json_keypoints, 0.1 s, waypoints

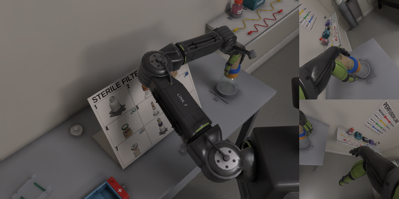R 519 -245 1112, 0 1 -100, 97 25 0, 96, tips 15 -12 123, 21 106 124, 4 106 125, -13 107 122, -28 104 102. L 532 51 954, 0 0 -100, -71 70 0, 73, tips 15 -2 124, 21 -91 125, 4 -90 125, -13 -91 121, -27 -92 108. Base. Camera -332 417 1792, 64 -2 -76, -4 -100 0
{"right": {"points": [519.6, -245.8, 1231.6, 463.2, -259.7, 1111.6, 575.5, -230.5, 1111.5], "thumb": [15.0, -12.0, 123.1], "index": [21.1, 105.7, 124.2], "middle": [4.0, 106.2, 125.3], "ring": [-12.5, 106.7, 121.6], "little": [-28.2, 104.4, 102.2]}, "left": {"points": [531.9, 51.3, 1074.4, 498.4, 84.0, 954.4, 564.9, 18.6, 954.3], "thumb": [15.0, -2.4, 124.5], "index": [21.2, -91.0, 125.5], "middle": [4.3, -90.3, 125.0], "ring": [-12.8, -91.2, 121.3], "little": [-27.2, -91.8, 108.3]}, "base": [0.0, 0.0, 0.000]}

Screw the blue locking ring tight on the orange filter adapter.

{"right": {"points": [520.3, -245.8, 1231.5, 463.9, -259.6, 1111.5, 576.2, -230.5, 1111.4]}, "left": {"points": [532.2, 50.7, 1074.5, 489.6, 70.4, 954.6, 574.2, 30.9, 954.4], "thumb": [14.6, -2.6, 124.5], "index": [21.3, -90.8, 125.5], "middle": [4.3, -90.1, 125.0], "ring": [-12.8, -90.5, 121.3], "little": [-27.4, -93.0, 108.2]}, "base": [-0.2, 0.7, 0.000]}
